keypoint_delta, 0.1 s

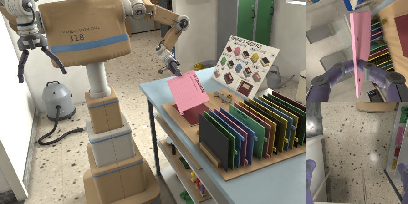R -427 286 847, 0 100 0, 94 0 34, 126, tips 0 -74 146, 0 74 147. L 92 482 1201, 25 16 -95, 26 94 22, 0, tips 0 6 144, 0 -8 146. Base. Camera 679, -5 46 89, 99 10 0

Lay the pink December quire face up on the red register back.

R500500500500500499500500499 L490533522502486497506475500t500474483i500541468 B500500500
